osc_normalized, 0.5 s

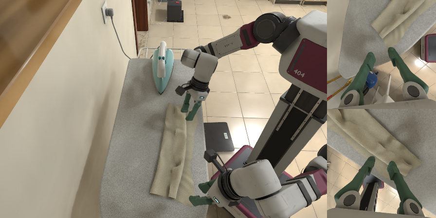R 397 -278 966, 33 -2 -94, -41 -90 -13, 34. L 614 -27 1006, 22 -44 -87, -97 -15 -16, 34. Camera 858 88 1642, -45 -49 -75, -74 68 0

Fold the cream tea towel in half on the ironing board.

[-0.328, -0.186, -0.125, 0.004, 0.195, -0.293, 0.39, -0.002, -0.134, -0.261, -0.264, 0.107, 0.456, 0.40]
